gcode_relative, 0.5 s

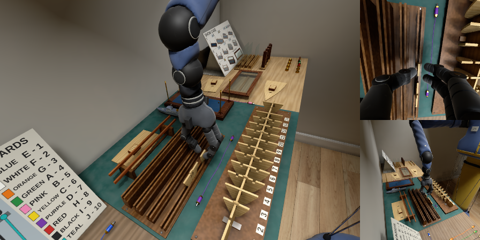R 687 -52 79, -11 2 -99, -97 20 11, 16, tips 0 -20 176, 15 19 178, -15 18 178. Base. Camera 571 337 509, 34 -73 -59, -93 -34 -12

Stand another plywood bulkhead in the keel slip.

G91 G1 X-0.1 Y-0.9 Z-11.7 A0.0 B0.0 C0.0 S14.3
M100 (thumb) 0.0 2.0 0.0
M100 (index) 0.0 -2.9 0.2
M100 (middle) 0.0 -2.1 0.0
